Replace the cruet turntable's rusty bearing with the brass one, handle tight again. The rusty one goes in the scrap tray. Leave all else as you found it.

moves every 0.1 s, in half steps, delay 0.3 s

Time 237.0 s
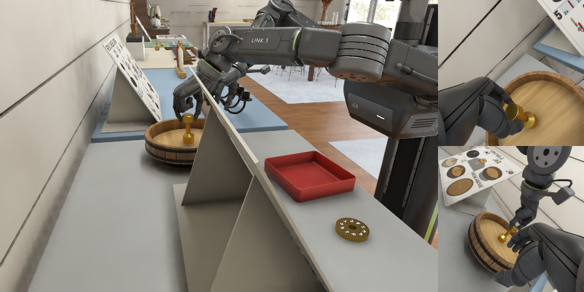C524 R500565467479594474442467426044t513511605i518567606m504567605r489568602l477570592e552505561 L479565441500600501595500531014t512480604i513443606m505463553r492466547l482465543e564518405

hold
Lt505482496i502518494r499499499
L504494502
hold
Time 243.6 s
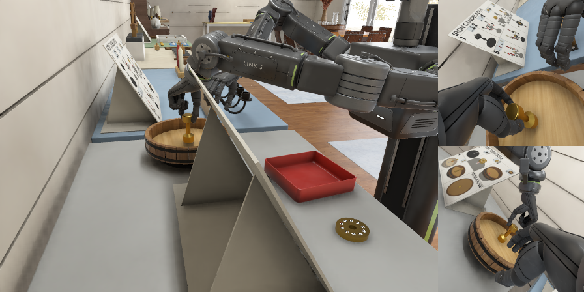C524 R501565467479594474442467426044t513511605i518567606m504567605r489568602l477570592e552505561 L480565441500600500576500435014t513480604i513443605m506463560r491466553l483467548e564531396

L504496500500434500500
L504496500500422500500m500500498r500500498l500500498
L504496500500416502500t503482495m500500498r500499498
L504496500500412502500
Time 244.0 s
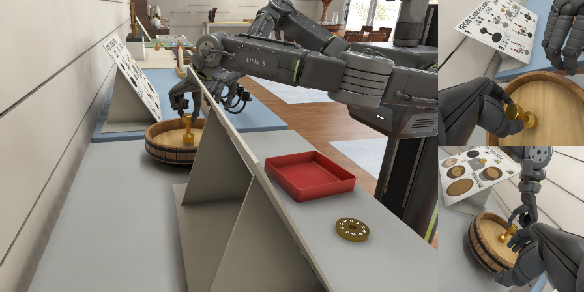C524 R501565467479594474442467426044t513511605i518567606m504567605r489568602l477570592e552505561 L480565441500600500587500451014t512480604i513443605m506463556r491466551l483467546e565527394

L504496498500410502500e494462544
L502496498500414502500m500499499r500499498l500499499
L502496498500420500500
L502496500500432500500
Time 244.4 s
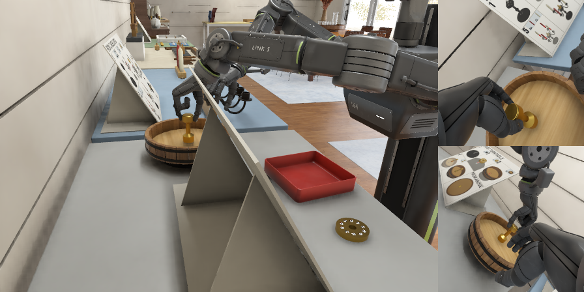C524 R500565467479594474442467426044t513511605i518567606m504567605r489568602l477570592e552505561 L480565441500600500600500502014t512479604i513443605m506463554r492466549l482467544e566521398

L502494500500448500500
L504492500500468500500
L504492500
hold
